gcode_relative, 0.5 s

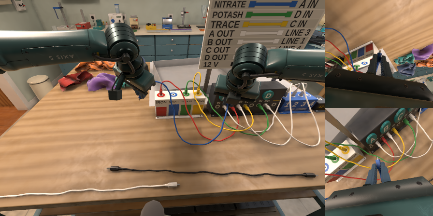R 506 -259 1002, 45 -23 -87, -45 -89 0, 12. L 531 46 1035, 47 -7 -88, 57 78 24, 12. Base. Camera 115 -5 1299, 78 -4 -62, -6 -100 0

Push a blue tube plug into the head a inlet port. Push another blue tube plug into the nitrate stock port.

T1 G91 G1 X30.1 Y-19.5 Z-39.1 A-0.2 B0.3 C16.5 S0.5
T2 G91 G1 X55.6 Y-93.7 Z-6.7 A-15.2 B-8.7 C12.4 S0.1
